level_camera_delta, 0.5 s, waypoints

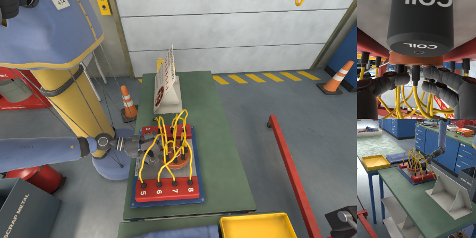R -82 692 418, 93 35 6, -6 0 100, 23, tips 0 -24 160, 15 22 160, -15 21 160. Base. Camera 808, -1 75 66, 100 1 0

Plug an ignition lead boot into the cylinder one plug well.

R494496500500500500505t500497499i500503500m500503500 B500500500
